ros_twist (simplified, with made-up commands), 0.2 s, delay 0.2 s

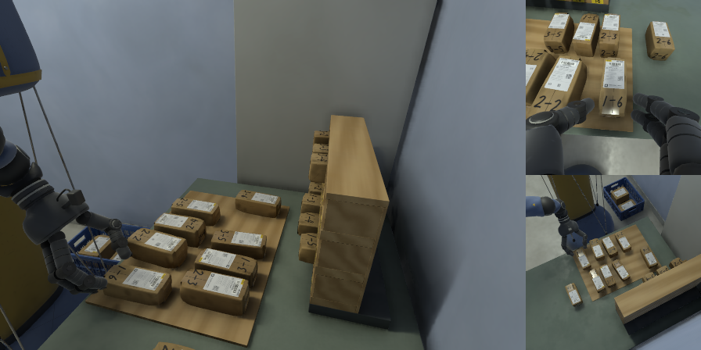R 600 -236 67, 62 -3 -79, -4 -100 0, 63, tips 0 -44 177, 15 42 178, -15 42 178. Base. Camera 972 -593 503, -15 87 -47, 98 18 2

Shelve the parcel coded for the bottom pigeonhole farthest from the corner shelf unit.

twist: {linear: {x: 0.015, y: -0.002, z: -0.035}, angular: {x: 0.00, y: 0.00, z: 0.00}}
gripper: {position: 0.063}
thumb: {thumb_x: 0.000, thumb_y: 0.000, thumb_z: 0.000}
index: {index_x: 0.000, index_y: 0.000, index_z: 0.000}
middle: {middle_x: 0.000, middle_y: 0.000, middle_z: 0.000}
cmd_vel: {linear: {x: 0.000, y: 0.000}, angular: {z: 0.00}}
